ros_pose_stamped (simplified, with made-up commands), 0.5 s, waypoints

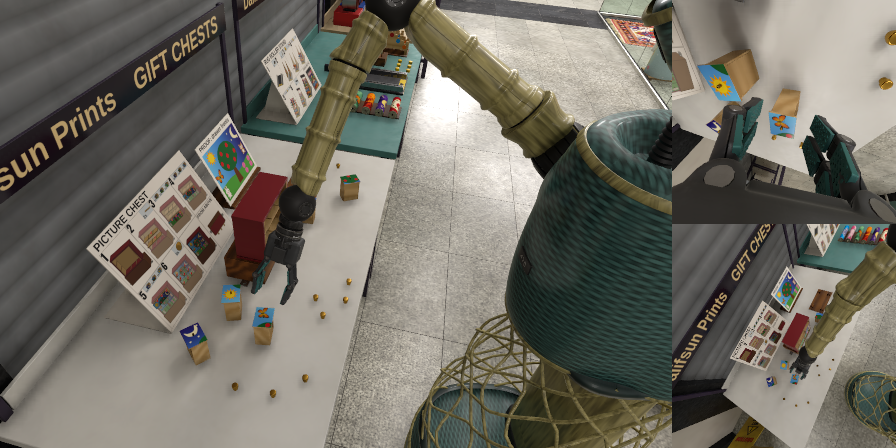R 738 -77 122, 25 40 -88, -95 29 -13, 64. Base. Camera 621 647 987, -3 -75 -66, -100 0 5
pose: {position: {x: 0.7376, y: -0.0768, z: 0.1224}, orientation: {x: -0.589, y: 0.770, z: 0.087, w: 0.228}}
gripper: {position: 0.0638}
base: {forward: 0.0000, left: 0.0000, turn_left: 0.000}

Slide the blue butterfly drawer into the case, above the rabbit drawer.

pose: {position: {x: 0.7524, y: -0.0262, z: 0.1195}, orientation: {x: -0.691, y: 0.723, z: 0.001, w: 0.001}}
gripper: {position: 0.0607}
